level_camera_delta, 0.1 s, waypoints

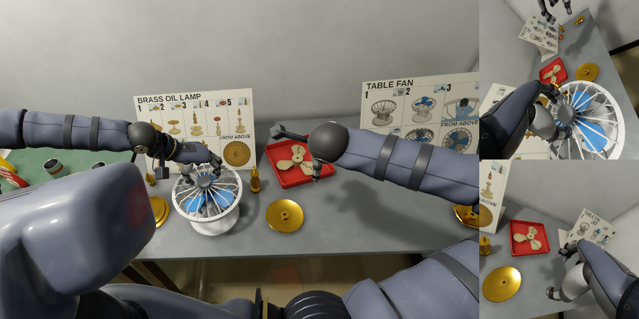R 158 548 430, 0 100 0, 43 0 90, 59, tips 14 10 124, 24 84 126, 6 84 125, -10 40 66, -21 39 59. L -154 609 460, 1 100 0, -92 1 -38, 56, tips 15 -11 125, 24 -82 126, 6 -83 125, -10 -41 65, -22 -40 58. Camera 820, -6 76 65, 100 8 0

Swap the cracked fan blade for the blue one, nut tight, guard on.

R500500500500501500499t500500500m500499500r500501499l500500500 L477470492500501500501t500500500i500500500m500499500r500501501l501500501
